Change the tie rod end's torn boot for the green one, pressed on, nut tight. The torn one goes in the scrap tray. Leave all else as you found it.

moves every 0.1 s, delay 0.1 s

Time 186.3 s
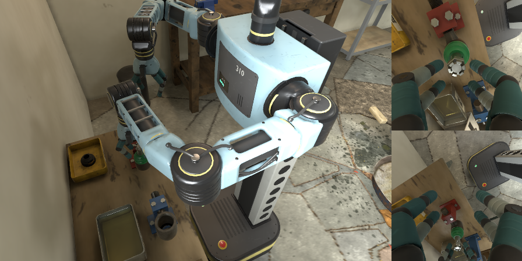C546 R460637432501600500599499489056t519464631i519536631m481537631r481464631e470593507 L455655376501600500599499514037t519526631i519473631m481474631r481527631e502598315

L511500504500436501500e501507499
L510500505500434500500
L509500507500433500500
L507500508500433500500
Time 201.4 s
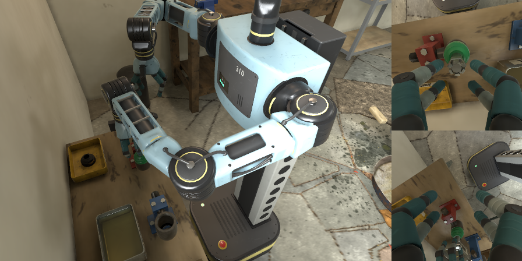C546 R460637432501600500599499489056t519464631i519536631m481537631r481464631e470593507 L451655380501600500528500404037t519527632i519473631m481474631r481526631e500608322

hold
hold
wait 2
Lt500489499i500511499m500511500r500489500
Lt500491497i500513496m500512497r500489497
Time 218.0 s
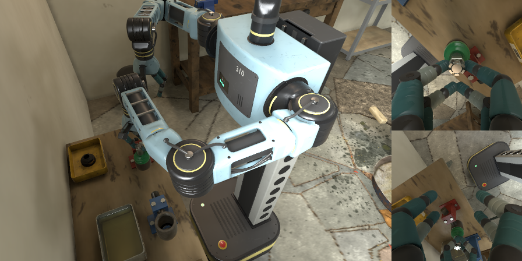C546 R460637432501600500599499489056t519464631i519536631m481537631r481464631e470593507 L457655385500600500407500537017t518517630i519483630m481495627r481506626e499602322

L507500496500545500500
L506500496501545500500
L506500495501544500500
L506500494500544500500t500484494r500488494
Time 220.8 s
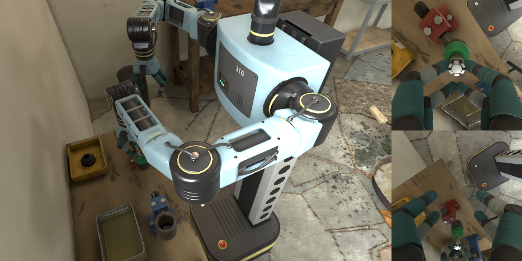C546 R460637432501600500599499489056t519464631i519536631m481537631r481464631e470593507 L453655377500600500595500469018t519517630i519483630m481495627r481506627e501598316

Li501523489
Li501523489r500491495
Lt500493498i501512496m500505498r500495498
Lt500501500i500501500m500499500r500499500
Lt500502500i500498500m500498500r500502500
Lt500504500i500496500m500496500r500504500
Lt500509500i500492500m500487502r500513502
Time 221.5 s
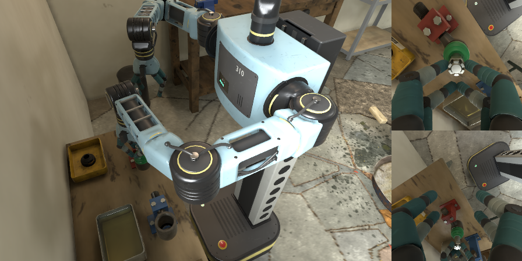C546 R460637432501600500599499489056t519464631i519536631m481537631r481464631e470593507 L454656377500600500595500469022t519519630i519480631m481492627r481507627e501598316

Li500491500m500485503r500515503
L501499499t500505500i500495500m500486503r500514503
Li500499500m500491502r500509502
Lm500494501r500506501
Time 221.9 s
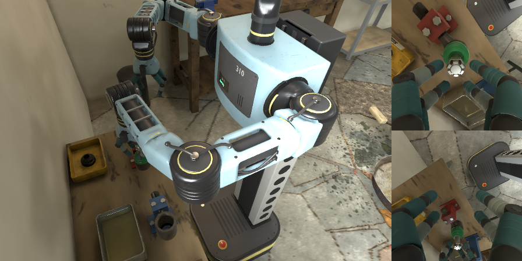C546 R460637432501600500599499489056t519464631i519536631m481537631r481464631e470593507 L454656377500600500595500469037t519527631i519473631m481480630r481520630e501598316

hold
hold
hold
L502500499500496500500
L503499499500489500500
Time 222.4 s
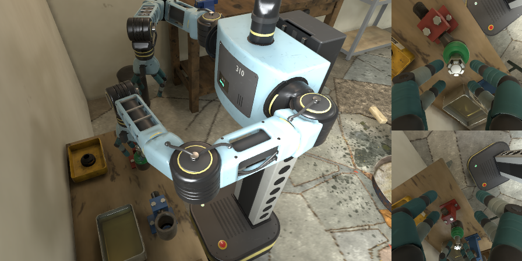C546 R460637432501600500599499489056t519464631i519536631m481537631r481464631e470593507 L454656377500600500595500469037t519527631i519473631m481474631r481526631e501598316

L504499499500479500500
L506499500500469500500
L508499500500458500500
L510499501500447500500
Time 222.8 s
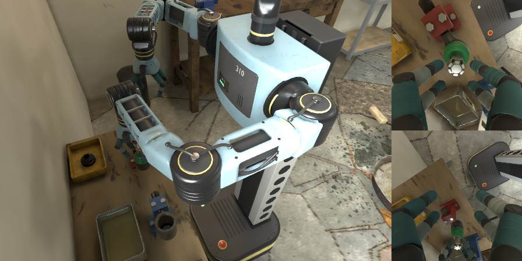C546 R460637432501600500599499489056t519464631i519536631m481537631r481464631e470593507 L455655377500600500600499493037t519527631i519473631m481474631r481526631e502598316

L510499502500439500500
L510500503500435500500
L509500505500434500500e500507501
L508500507500433500500
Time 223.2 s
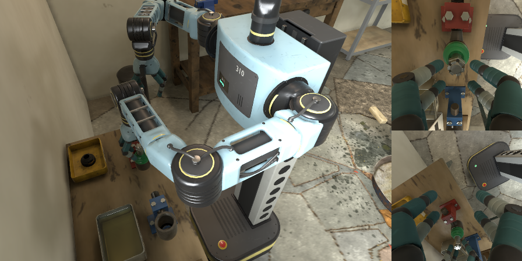C546 R460637432501600500599499489056t519464631i519536631m481537631r481464631e470593507 L457655377501600500582499557037t519527631i519473631m481474631r481526631e502599315

L507500508499433500500
L505500509499433500500
L504500510500433500500
L501499510500432501500
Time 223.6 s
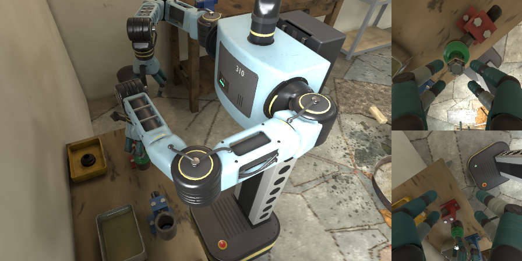C546 R460637432501600500599499489056t519464631i519536631m481537631r481464631e470593507 L459656380501600500521500598037t519527631i519473631m481474631r481526631e501601317

L499499510500432501500
L497499509500432500500
L496499508500433500500
L495500507500433500500
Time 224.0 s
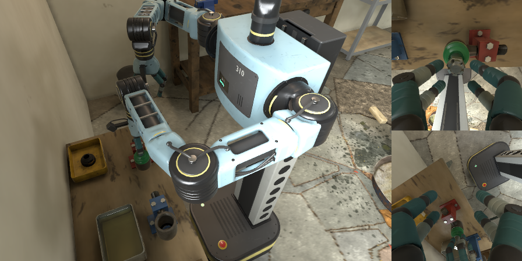C546 R460637432501600500599499489056t519464631i519536631m481537631r481464631e470593507 L458655383500600500456500590037t519527631i519473631m481474631r481526631e500602319

L494500505500433500500
L493500504500433500500
L492500502499433500500
L491499500499432500500
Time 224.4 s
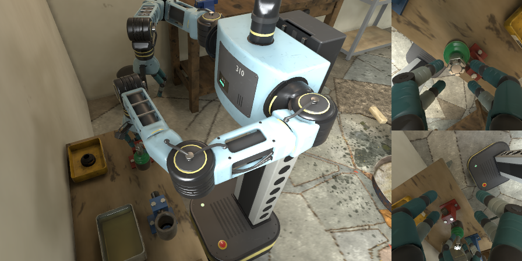C546 R460637432501600500599499489056t519464631i519536631m481537631r481464631e470593507 L456656385501600500404501527037t519527631i519473631m481474631r481526631e499603322

L491499498499432501500
L492499497500433501500
L493499495500433501500
L494499493500433500500
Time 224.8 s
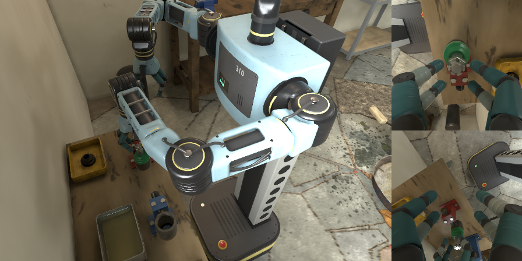C546 R460637432501600500599499489056t519464631i519536631m481537631r481464631e470593507 L453655385500600500408500461037t519527631i519473631m481474631r481526631e499603324

L495499491500432500500
L497499490500433500500e502508498
L498500490500436501500
L500500491500443500500
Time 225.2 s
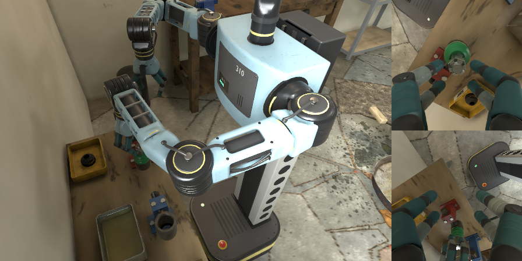C546 R460637432501600500599499489056t519464631i519536631m481537631r481464631e470593507 L451655383500600500460500409037t519527631i519473631m481474631r481526631e499605323

L501500492500453500500
L502500494500464500500
L502500496500475500500
hold
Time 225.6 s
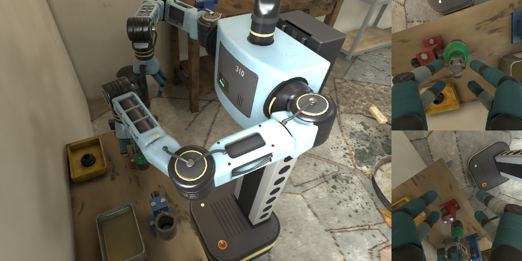C546 R460637432501600500599499489056t519464631i519536631m481537631r481464631e470593507 L451655380500600500516500401037t519527631i519473631m481474631r481526631e500607322

hold
hold
hold
hold
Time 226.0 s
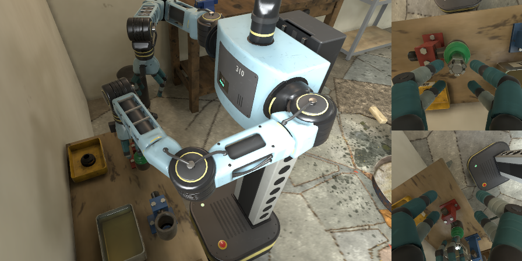C546 R460637432501600500599499489056t519464631i519536631m481537631r481464631e470593507 L451656380500600500527500404037t519527631i519473631m481474631r481526631e500607322

Lt500489500i500512500m500511500r500489500
hold
Lt500490500m500510500r500490500
Lt500494498i500511496m500511496r500490497
Lt500483492i500527486m500525487r500476487
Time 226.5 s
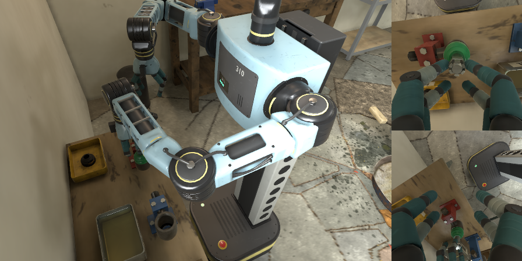C546 R460637432501600500599499489056t519464631i519536631m481537631r481464631e470593507 L451655380500600500527500404020t519518631i519482632m481484631r481516631e500607322

Lt500474485i500540473m500536475r500465475
Lm500528480r500472480
Lt500472485i500541473m500527481r500473481
Lt500471484i500542470m500528479r500472479
Lr500471479
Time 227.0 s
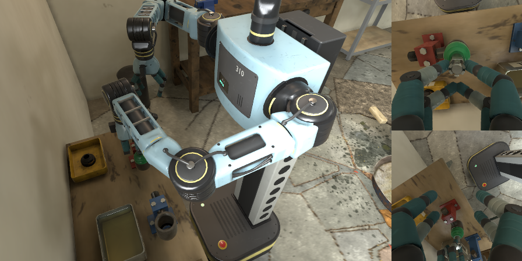C546 R460637432501600500599499489056t519464631i519536631m481537631r481464631e470593507 L451656380500600500527500404017t519517630i519484630m481496626r481505626e500608322

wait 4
L502498500
Lt500472485i500542471m500527480r500472479
hold
hold
L502498500500503500500
L501498501500507500500i500541471r500473480
L501498502500513500500
L501498503500519500500
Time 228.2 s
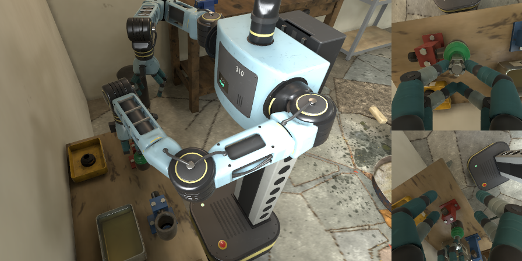C546 R460637432501600500599499489056t519464631i519536631m481537631r481464631e470593507 L451656380500600500524500403017t519517630i519484631m481495626r481505626e500607322

L501498504500525500500
L501498505500530500500
L501498505500533500500
L502498506500534500500
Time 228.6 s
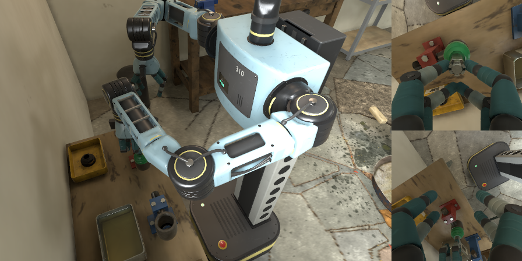C546 R460637432501600500599499489056t519464631i519536631m481537631r481464631e470593507 L450656381500600500499500400017t519517630i519484630m481495626r481505626e500607322

L503498506500535500500
L503498506500535500500
L504498505500535500500
L504498505500535500500
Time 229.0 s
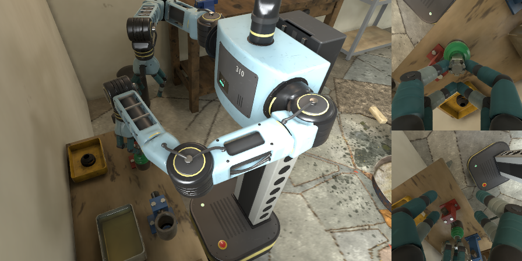C546 R460637432501600500599499489056t519464631i519536631m481537631r481464631e470593507 L451656383500600500457500410017t519517630i519484630m481495626r481505626e499605324

L505498505500535500500
L505498505500535500500
L506498504500535500500
L506498504500535500500
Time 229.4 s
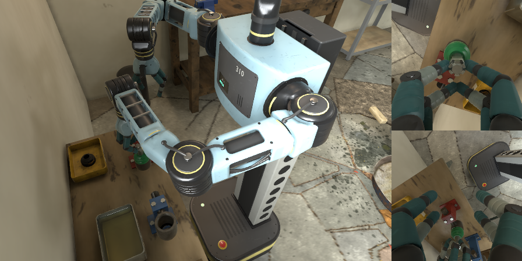C546 R460637432501600500599499489056t519464631i519536631m481537631r481464631e470593507 L452656384500600500429500430017t519517630i519484630m481495626r481505626e499605324

L506498503500534500500
L507498503500534500500
L507498502500535500500
L508498502500535500500
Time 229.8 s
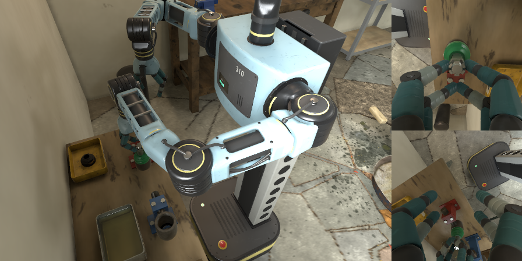C546 R460637432501600500599499489056t519464631i519536631m481537631r481464631e470593507 L453656385500600500407501462017t520517630i519484630m481495626r481505626e499604324

L508498502500535500500
L508498501500535500500
L507498500500535500500
L507497500500535501500
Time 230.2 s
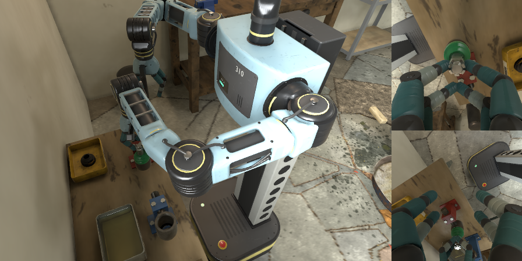C546 R460637432501600500599499489056t519464631i519536631m481537631r481464631e470593507 L455656385501600500400501506017t520517630i519484630m481495626r481505626e499603323

L507497499500535501500t499473486i501541471
L507497498500535500500
L507497498500535500500
L507498498500534500500
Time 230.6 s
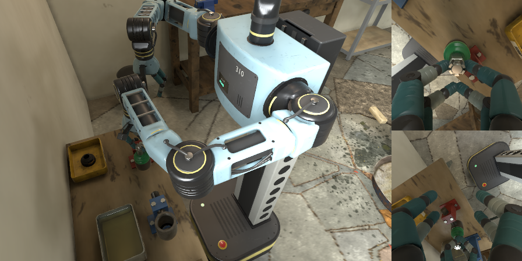C546 R460637432501600500599499489056t519464631i519536631m481537631r481464631e470593507 L457656385500600500408500540017t519517630i519484630m481495626r481505626e499602321

L507498497500534501500
L507498497500535501500
L506497496500535500500
L506497496500535500500
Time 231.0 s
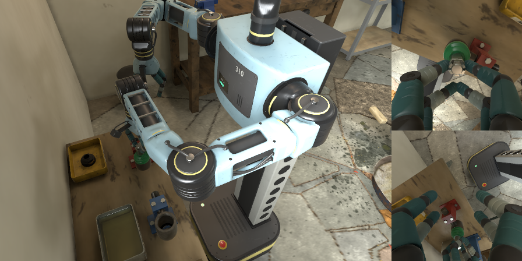C546 R460637432501600500599499489056t519464631i519536631m481537631r481464631e470593507 L458656384500600500434500575017t519517630i519484630m481495626r481505626e500602319

L506498496500535500500
L505498495500535500500
L505498495500535500500
L504498495500535501500
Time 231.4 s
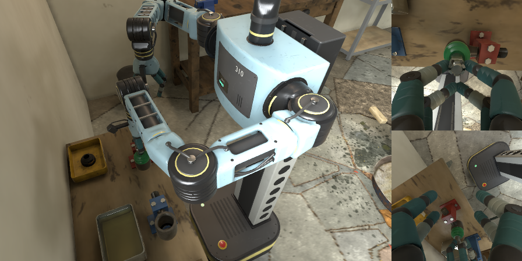C546 R460637432501600500599499489056t519464631i519536631m481537631r481464631e470593507 L459656382501600500463500593017t519517630i519484631m481495626r481505626e501601318

L504498495500535501500
L503498495500535501500
L502498495500535500500
L502498496500535500500
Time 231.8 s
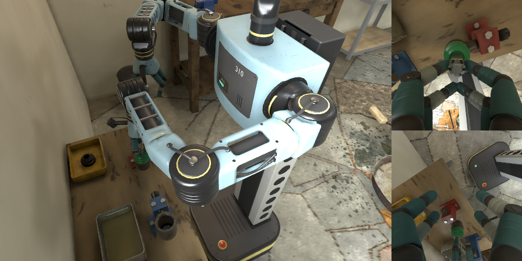C546 R460637432501600500599499489056t519464631i519536631m481537631r481464631e470593507 L459656381500600500501500600017t519517630i519484631m481495626r481505626e501600317

L501498496501535500500
L501498495501535500500
L500498495501535500500i501542471
L500498496500535500500
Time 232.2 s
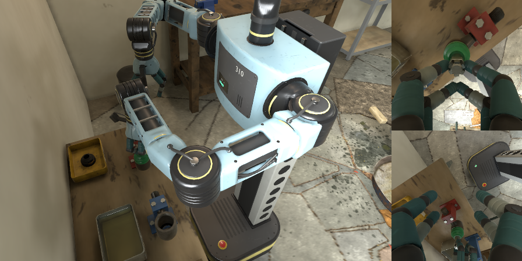C546 R460637432501600500599499489056t519464631i519536631m481537631r481464631e470593507 L459656379500600500539500592017t519517630i519483631m481495626r481505626e502600316

L499498496500535500500
L499498496500535500500
L498498496500536500500
L498498496501536500500
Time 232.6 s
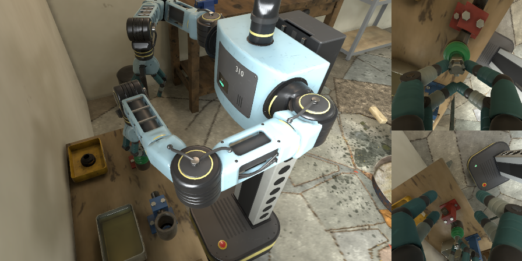C546 R460637432501600500599499489056t519464631i519536631m481537631r481464631e470593507 L458656378501600499572500570017t519516630i519483631m481495626r481505626e502599315

L497498497501535500500
L497498497501535500500
L496498498500535500500
L496498498500535500500
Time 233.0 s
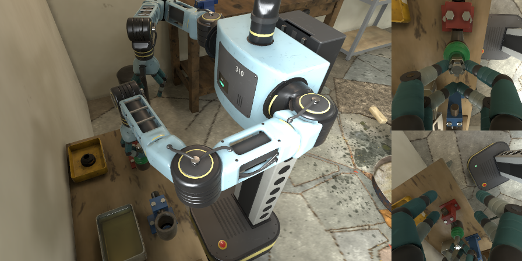C546 R460637432501600500599499489056t519464631i519536631m481537631r481464631e470593507 L456656377501600500593500537017t519517630i519483631m481495626r481505626e502599315

L497498499500531500500
L497498499501527500500
L498498500501521500500
L499498500501516500500
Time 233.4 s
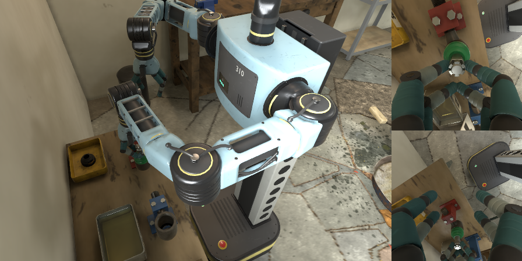C546 R460637432501600500599499489056t519464631i519536631m481537631r481464631e470593507 L455656376501600499600499498017t519517630i519484631m481495626r481505626e501598316

L500498500500510500500
hold
Li501541471m500527481
hold
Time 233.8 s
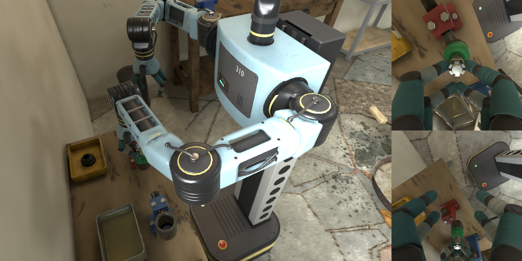C546 R460637432501600500599499489056t519464631i519536631m481537631r481464631e470593507 L454656377500600499599499488017t519517630i519484631m481495626r481505626e501598316

Li501541471
L502498500501501500500i501541471
Lt499473487i501541472r500473481
Li501541472
Li501541472m500526481
L502498500500502500500t499474487i501540472r500474481
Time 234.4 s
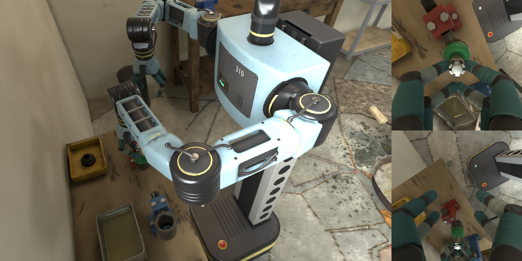C546 R460637432501600500599499489056t519464631i519536631m481537631r481464631e470593507 L454656377500600500599500487017t519517630i519484631m481496626r481505626e501598316

L501498500500504500500i501540473m500525482r500475482
L501498500500506500500t499475488i502539474m500524483r500475483
L501499500500507500500i502538474r500476483
L501499500500509500500i502538475m500523484r500476484
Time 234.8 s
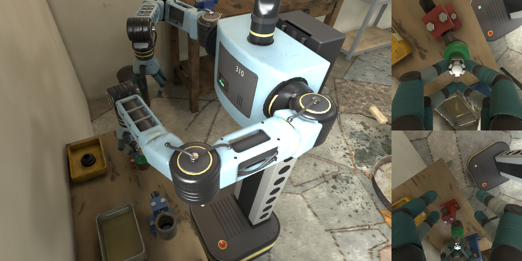C546 R460637432501600500599499489056t519464631i519536631m481537631r481464631e470593507 L454656377500600499599500483017t519517630i519484631m481496626r481505626e501598316

L500499500501510500500t499476488i502538475
L500499500501511500500i502538475
L500499500500511500500t499476489i502538476
L500499500500511500500i502538476
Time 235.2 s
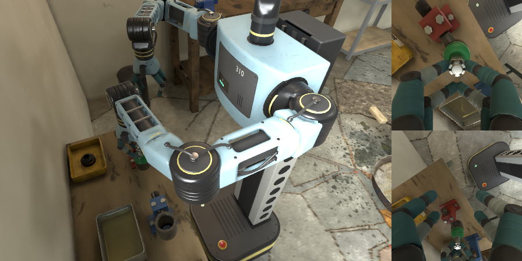C546 R460637432501600500599499489056t519464631i519536631m481537631r481464631e470593507 L454656377500600500596500473017t519517630i519484631m481496626r481505626e501598317

L500499500500511500500i502538475
L500499500500511500500i502538475
L501499500500511500500i502538476
L501499500500510500500i502537476m500523485
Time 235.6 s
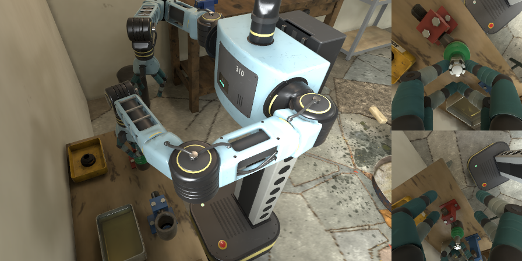C546 R460637432501600500599499489056t519464631i519536631m481537631r481464631e470593507 L453656377500600500592499461017t519517630i519484631m481496626r481505626e501598317

L501499500500508500500i502537476r500477485
L501499500500507500500i502537476
Li502537476
Li502537476
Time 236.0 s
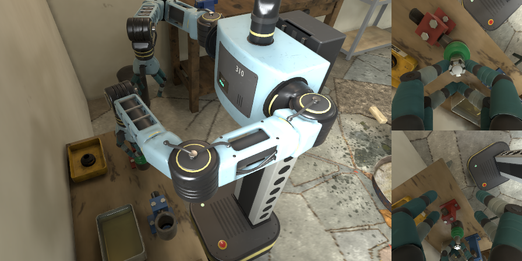C546 R460637432501600500599499489056t519464631i519536631m481537631r481464631e470593507 L453656377500600499590499456017t519517630i519483631m481495626r481505627e501598317

Li502537476
Li502537477m500522485
Lt499476489i502537477
Li502537477
Li502537477
L502499500501503500500i502537477
L501499500501505500500i502537477
L501499500500507500500i502537477
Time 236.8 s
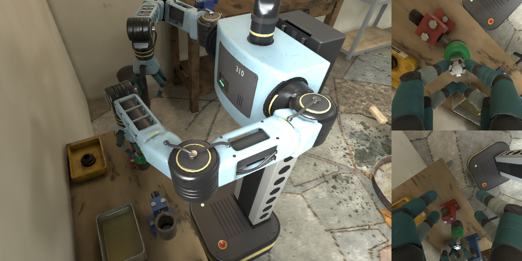C546 R460637432501600500599499489056t519464631i519536631m481537631r481464631e470593507 L453656377500600500589500454017t520517630i519483631m481495626r481505627e501598317

L501499500500509500500i502537477
L501499500500510500500i502537477
L501499501500510500500i502537477
L501499501500509500500i503537477
